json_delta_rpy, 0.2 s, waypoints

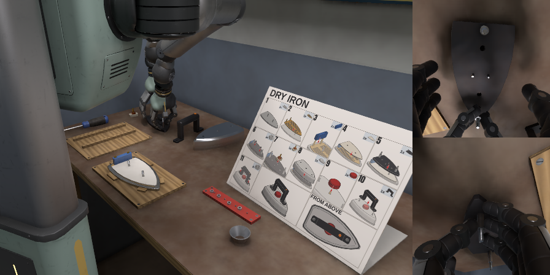R 572 88 36, 30 24 -92, -62 78 1, 6, tips 0 -13 145, 23 11 148, 0 11 147, -23 5 146. L 627 137 53, 0 0 -100, 67 -74 0, 104, tips 0 62 145, 23 -61 147, 0 -60 147, -23 -61 147. Base. Camera -493 -552 550, 83 36 -43, 39 -92 -1

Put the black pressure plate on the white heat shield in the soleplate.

{"right": {"position": {"x": 1.0, "y": -0.4, "z": -1.7}, "rotation": {"roll": -0.1, "pitch": -0.3, "yaw": 0.0}, "grip": 0.00, "thumb": {"thumb_x": 0.0, "thumb_y": 31.0, "thumb_z": -18.0}, "index": {"index_x": 0.0, "index_y": -20.0, "index_z": -9.0}, "middle": {"middle_x": 0.0, "middle_y": -18.0, "middle_z": -8.0}, "ring": {"ring_x": 0.0, "ring_y": -14.0, "ring_z": -7.0}}, "left": {"position": {"x": 0.3, "y": -0.2, "z": 0.0}, "thumb": {"thumb_x": 0.0, "thumb_y": -0.1, "thumb_z": 0.1}, "index": {"index_x": 0.0, "index_y": -0.3, "index_z": 0.0}, "middle": {"middle_x": 0.0, "middle_y": 0.2, "middle_z": -0.1}, "ring": {"ring_x": 0.0, "ring_y": -0.2, "ring_z": -0.1}}, "base": {"forward": -0.1, "left": 0.0, "turn_left": 0.0}}
